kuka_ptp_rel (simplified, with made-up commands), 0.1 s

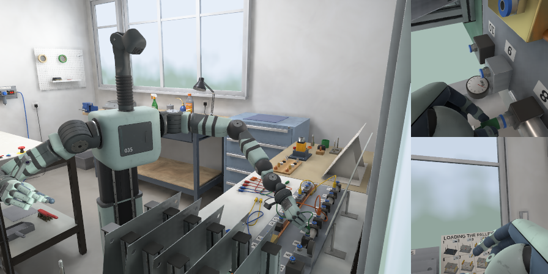R joints 147 124 58 120 36 -10 -54, 446 -389 320, 57 72 -41, 81 -38 46, 17, tips 13 19 105, 13 60 105, 5 37 62, -8 34 55. L joints 87 45 57 67 -4 9 -133, 709 330 82, 66 40 -63, -58 81 -9, 1, tips 14 -30 104, 13 -50 105, 6 -38 53, -9 -37 47. Torso joints 792. Base. Camera 1168 -483 632, -75 61 -25, 63 78 -1

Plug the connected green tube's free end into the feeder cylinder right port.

R: GRIP(16.6)
L: GRIP(0.0)
